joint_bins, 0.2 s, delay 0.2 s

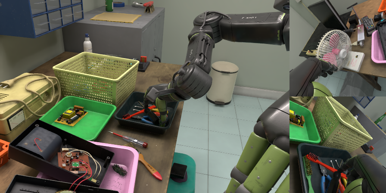R joints 49 77 -70 121 37 -113 131, 342 -485 30, -2 -21 -98, -2 -98 21, 55, tips 15 -1 125, 15 94 126, 7 45 63, -10 43 56, -22 42 51. L joints 107 12 -89 92 -110 88 -99, 511 -38 243, 0 0 -100, -100 0 0, 96, tips 15 12 123, 21 -106 124, 4 -106 125, -13 -107 122, -28 -104 102. Torso joints 306. Camera 715 37 437, -48 -74 -47, -85 53 4

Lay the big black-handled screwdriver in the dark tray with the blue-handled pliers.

161 134 106 134 139 123 125 150 128 128 128 128 129 128 128 128 130 128 128 129 128 128 128 128 128 128 128 128 128 128 255 128 128 128 128 128 128 128 128 128 128 128 128 128 128 128 128
